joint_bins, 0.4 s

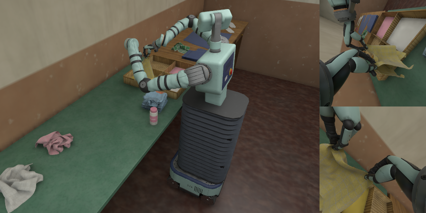R joints 110 48 -94 108 74 -82 121, 565 -55 279, 26 1 -97, 97 0 26, 0, tips 18 33 105, 18 42 105, 4 38 104. L joints 66 25 -15 86 107 -119 -7, 563 70 280, 26 0 -97, 0 100 0, 0, tips 15 -46 102, 19 -54 105, 4 -30 100. Torso joints 251. Base. Camera -299 1307 1016, 38 -70 -60, -87 -49 2

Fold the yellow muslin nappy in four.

128 127 128 128 128 128 128 0 128 128 128 128 128 128 128 128 128 128 128 128 128 128 128 128 0 128 128 128 128 128 128 128 128 128 128 132 57 128
